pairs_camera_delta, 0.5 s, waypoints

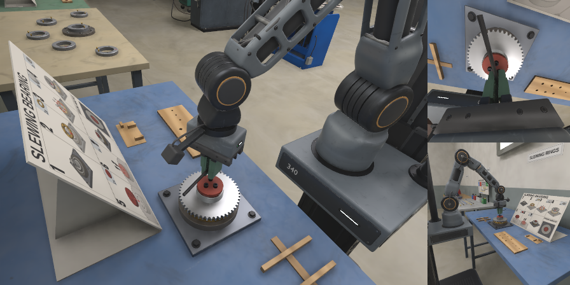R -4 50 516, -9 78 63, -84 -40 38, 5. Base. Camera 482, 8 -77 -63

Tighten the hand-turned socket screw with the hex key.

position x=-1 y=+4 z=+3 grip=-4 | base forward=+0 left=+0 turn_left=+0.0
